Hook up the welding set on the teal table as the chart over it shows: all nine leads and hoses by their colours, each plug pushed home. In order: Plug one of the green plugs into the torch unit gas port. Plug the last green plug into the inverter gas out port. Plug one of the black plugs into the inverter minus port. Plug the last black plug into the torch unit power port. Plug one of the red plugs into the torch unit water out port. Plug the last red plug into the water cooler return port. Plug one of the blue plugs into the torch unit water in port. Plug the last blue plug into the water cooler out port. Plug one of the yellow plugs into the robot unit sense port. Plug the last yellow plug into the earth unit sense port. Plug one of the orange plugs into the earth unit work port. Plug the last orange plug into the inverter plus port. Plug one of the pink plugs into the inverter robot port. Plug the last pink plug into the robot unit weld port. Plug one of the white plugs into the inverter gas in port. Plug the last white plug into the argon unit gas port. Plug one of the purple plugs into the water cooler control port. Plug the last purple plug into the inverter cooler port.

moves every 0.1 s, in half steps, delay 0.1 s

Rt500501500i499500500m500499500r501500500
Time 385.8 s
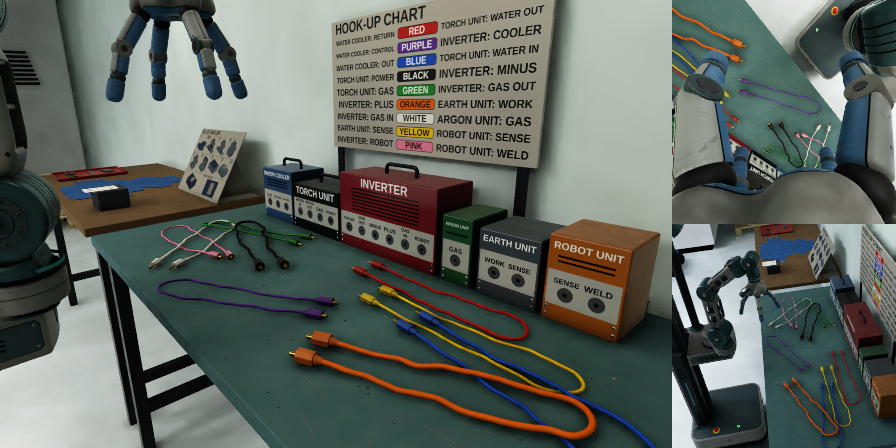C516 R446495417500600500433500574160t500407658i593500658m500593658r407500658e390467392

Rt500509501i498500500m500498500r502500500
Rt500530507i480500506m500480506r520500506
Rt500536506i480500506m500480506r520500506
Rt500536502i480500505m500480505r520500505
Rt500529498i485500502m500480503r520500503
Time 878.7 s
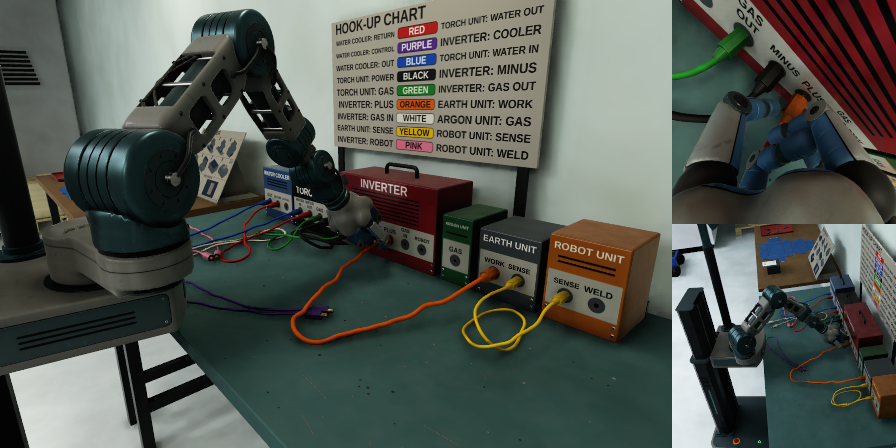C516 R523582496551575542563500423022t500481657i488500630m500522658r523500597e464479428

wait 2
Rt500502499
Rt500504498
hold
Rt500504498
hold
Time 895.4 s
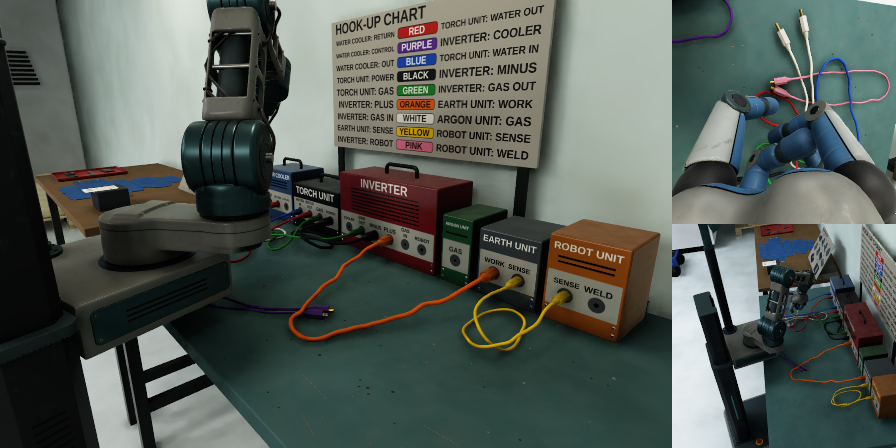C516 R431559511459591501502500600025t500478657i488500630m500522658r523500597e464463452

R451524507499442513500
R450528509496440514500
R450530511495438516500
R451530510491440518500
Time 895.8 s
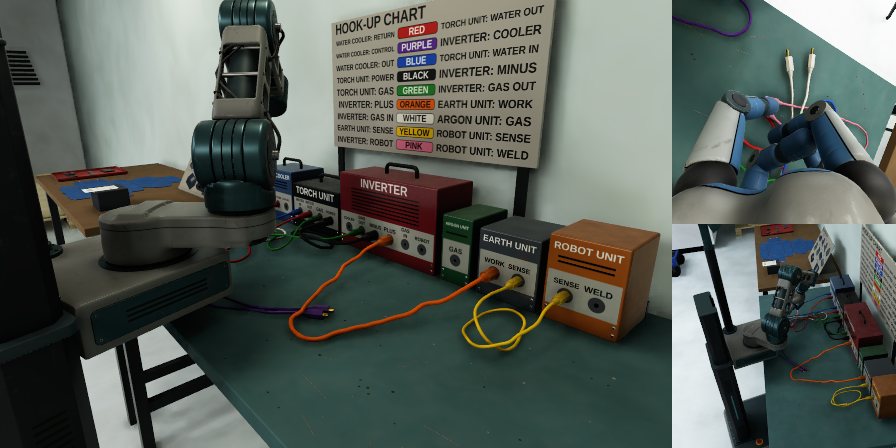C516 R421564512454587480459500591025t500478657i488500630m500522658r523500597e463471470

R453532511488442519500
R458534511487446518500
R460532510486448515500
R465532511484452514500
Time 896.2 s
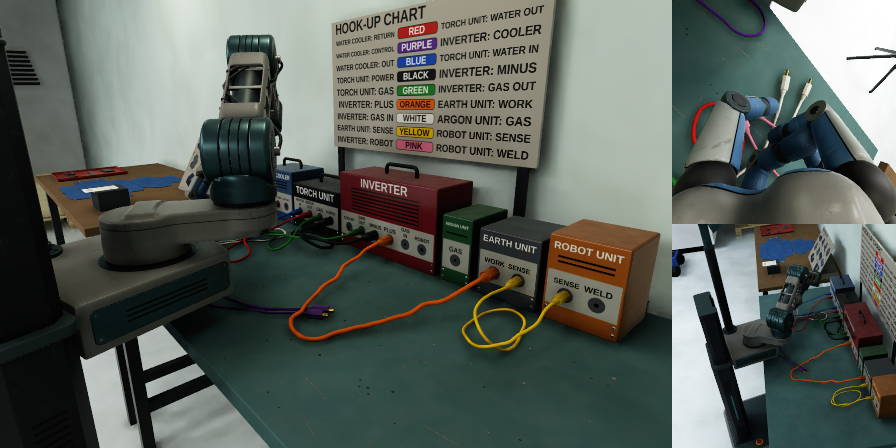C516 R413570514456579457430500571025t500478657i488500630m500522658r523500597e460480489

R468532510484456514500
R474532507484460511500e450548594
R480532506485464509500e448536583
R483532504487474506500e454530566
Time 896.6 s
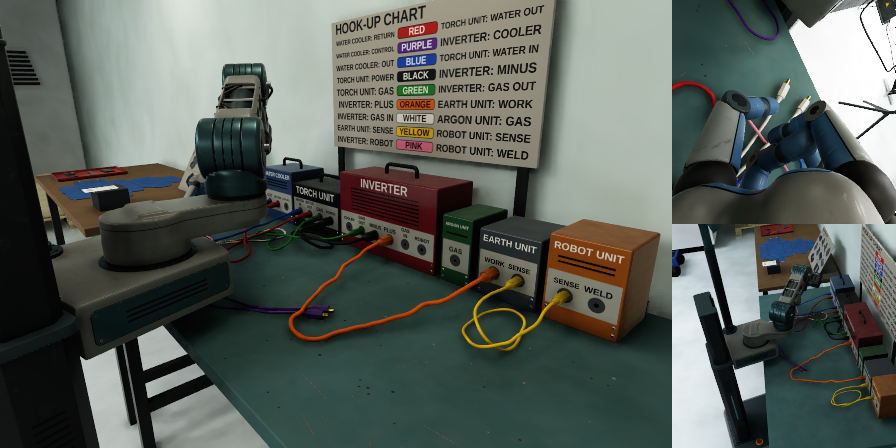C516 R407576515467570436411500546025t500478657i488500630m500522658r523500597e451491510

R488530504491482504500e465526544
R494518501
hold
R500500500501500498500
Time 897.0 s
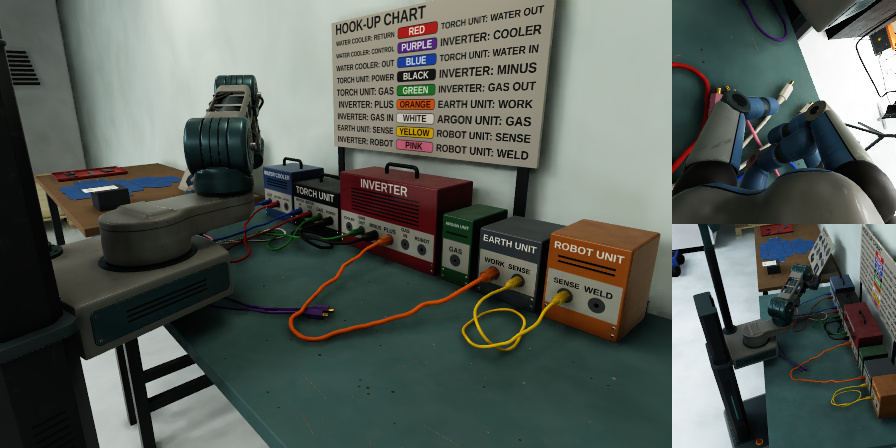C516 R405581515472565429407500536025t500478657i488500630m500522658r523500597e443497520

hold
R500500500
R496502488
R490508470
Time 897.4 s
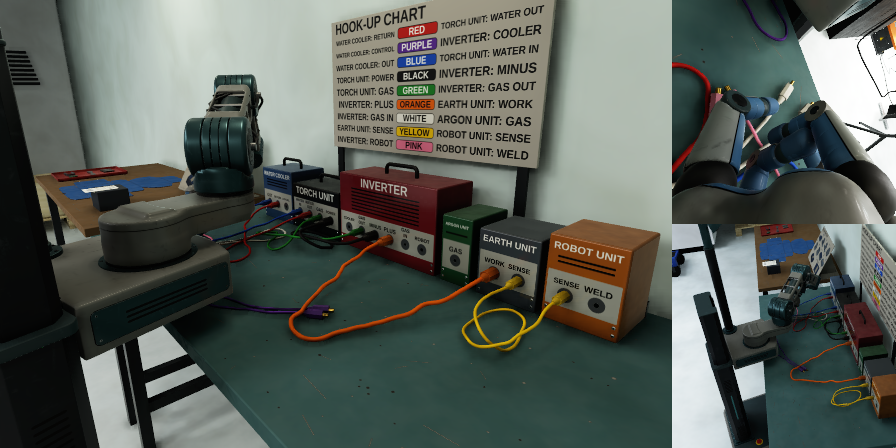C516 R405581515473565429407500536025t500478657i488500630m500522658r523500597e443497520

R486516455
R481520451
R481522451
R484526457
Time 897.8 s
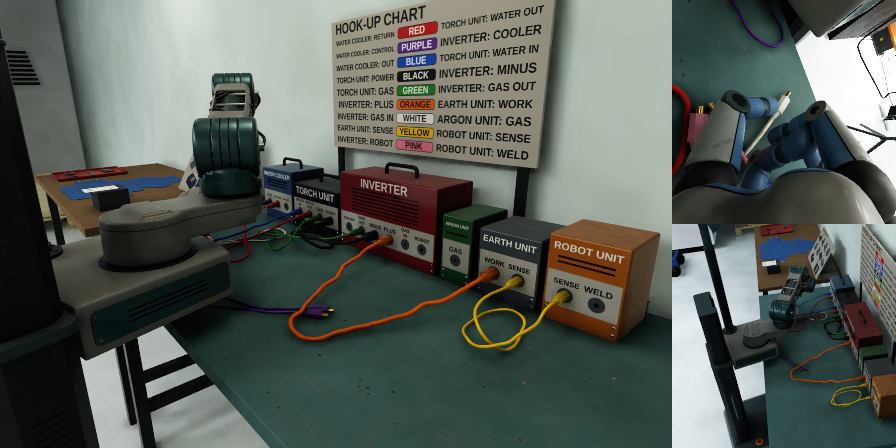C516 R402584506473565429407500536025t500478657i488500630m500522658r523500597e443496515

R489528465500502500500
R492528476
R493524484
R496520491
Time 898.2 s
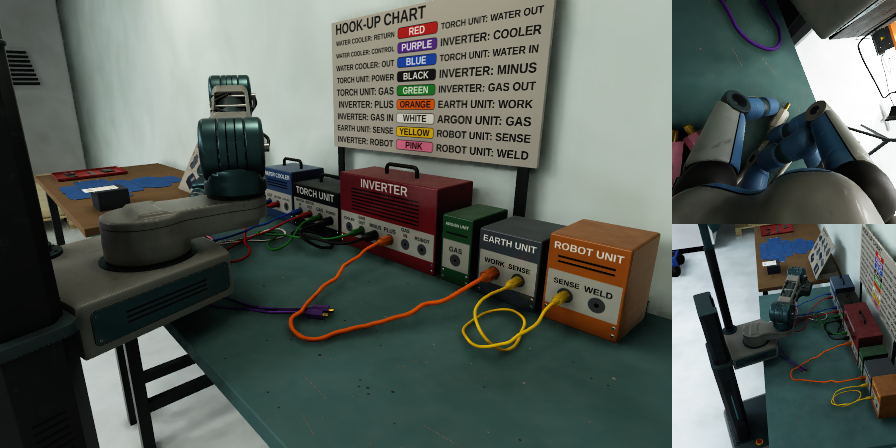C516 R399590500472565429407500536025t500478657i488500630m500522658r523500597e441497512

R499514497
R500508500
hold
hold
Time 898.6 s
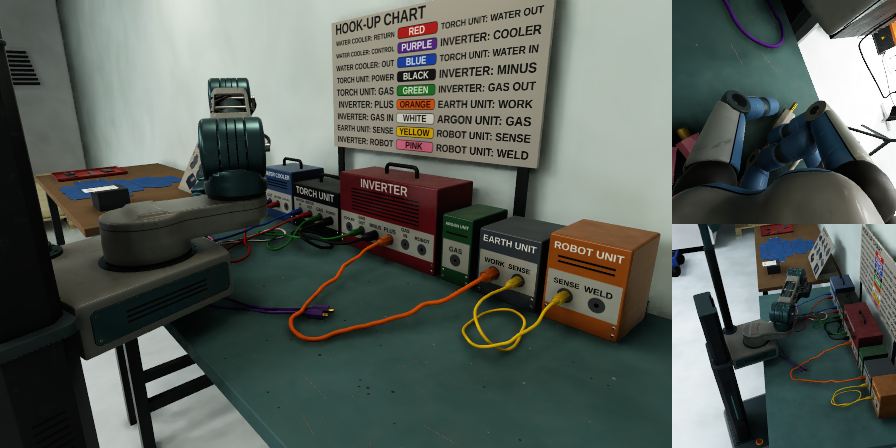C516 R399592499472565429407500537025t500478657i487500628m500522658r524500597e441499512

hold
hold
R501500498
hold
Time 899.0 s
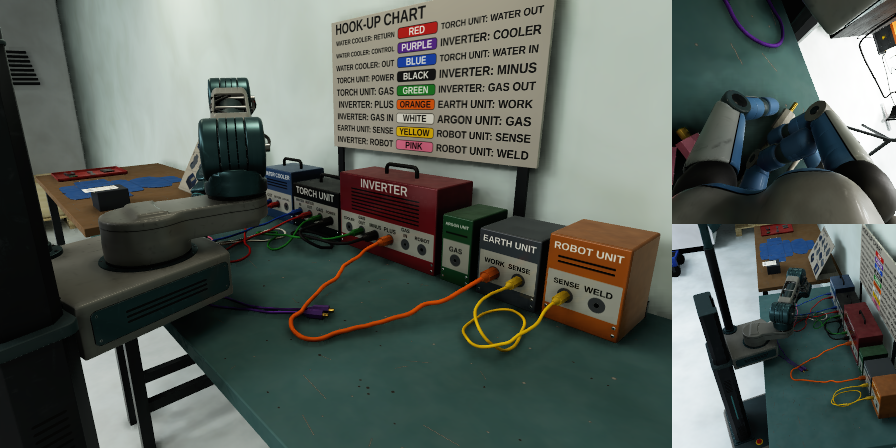C516 R399592499472565429407500537025t500478657i487500628m500522658r524500597e441499511

hold
hold
hold
R500504500
hold
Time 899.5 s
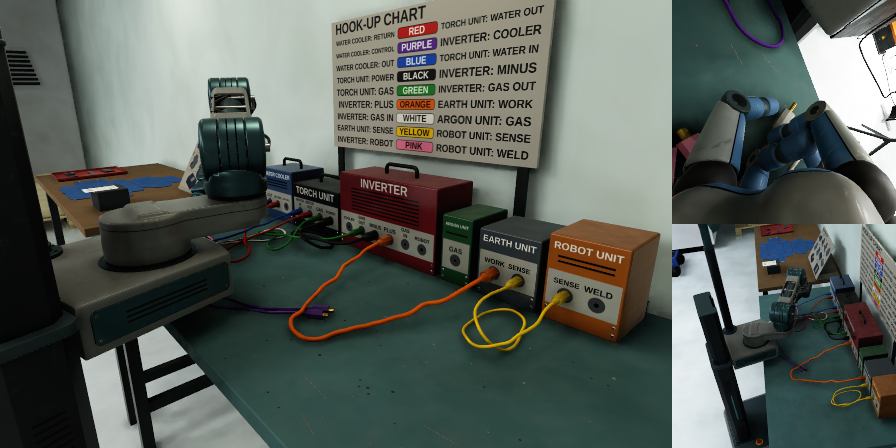C516 R399592499472565429407500537025t500478657i487500628m500522658r524500597e441499511

hold
hold
R499502497
hold
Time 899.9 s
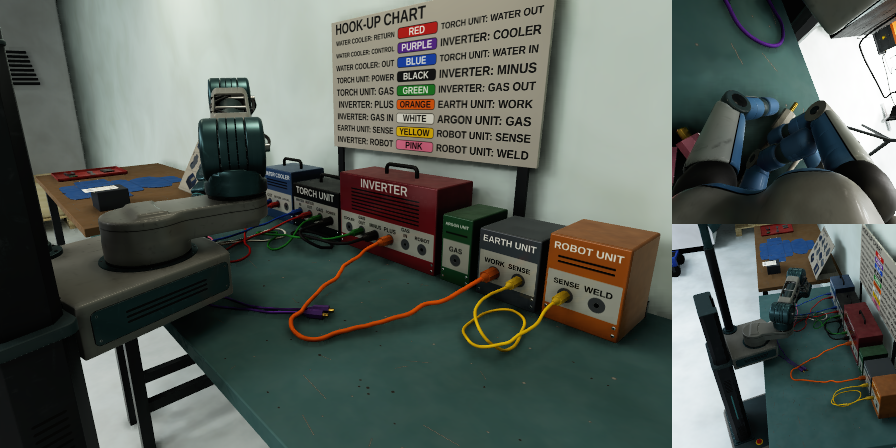C516 R399592499472565429407500537025t500478657i487500628m500522658r524500597e441499511

hold
R500500500501500498500
R499498497504500498500
R499498497
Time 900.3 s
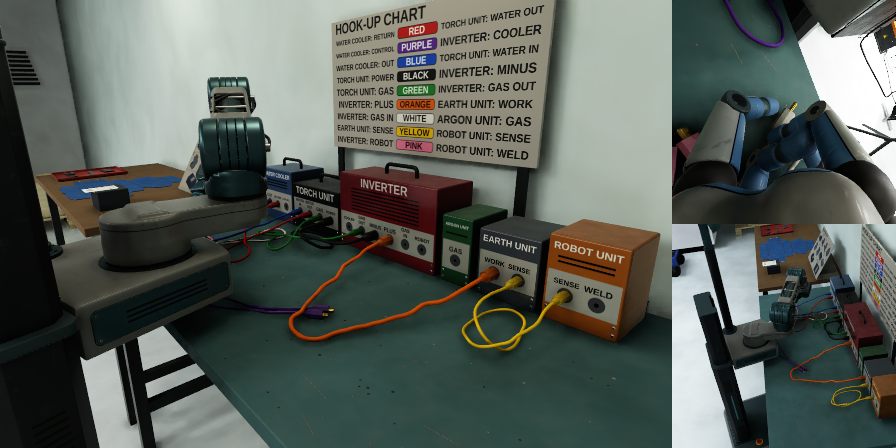C516 R399592499473566430407500537025t500478657i487500628m500522658r524500597e441498511

hold
hold
hold
hold
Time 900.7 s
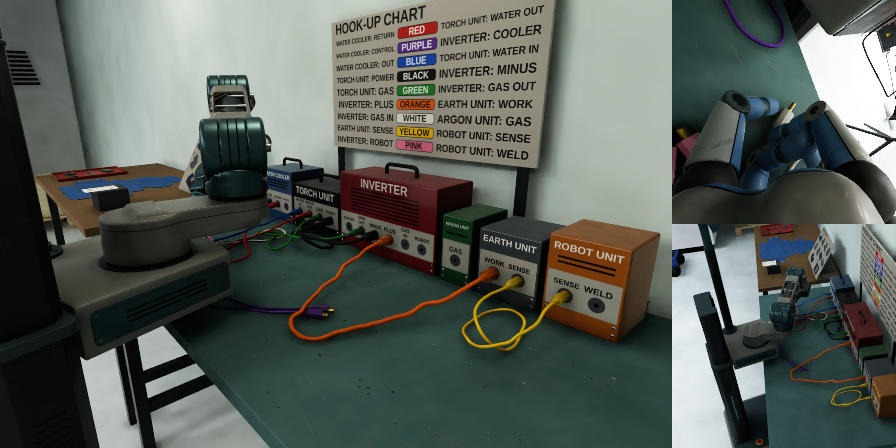C516 R399592499473567431407500537025t500478657i487500629m500522658r524500597e441497510

hold
R500504500
hold
R500504500
